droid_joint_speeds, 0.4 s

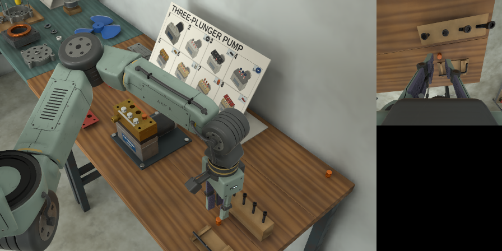R joints -49 106 85 123 -106 -85 -70, 609 -99 70, 0 0 -100, -9 -100 0, 26. Torso joints 617. Base. Camera 258 -492 826, 41 60 -69, 82 -57 -1

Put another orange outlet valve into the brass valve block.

[0.02, -0.09, 0.15, 0.04, 0.16, 0.08, -0.03, 0.78, 0.000, 0.000, 0.000, 0.000]
